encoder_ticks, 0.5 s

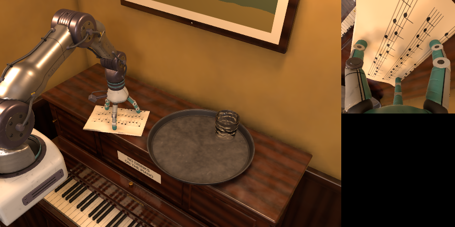R joints -11 65 81 34 -16, 487 87 1133, 0 0 -100, 89 45 0, 119, tips 0 -69 123, 60 35 123, -60 34 123. Torso joints 982. Camera -166 -610 1892, 63 46 -63, 59 -81 1
1919,2786,2971,2433,1869,119,0,-69,123,60,35,123,-60,34,123,982

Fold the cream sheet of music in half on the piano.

1942,2747,3102,2342,2031,119,0,-69,123,59,35,123,-59,35,123,982
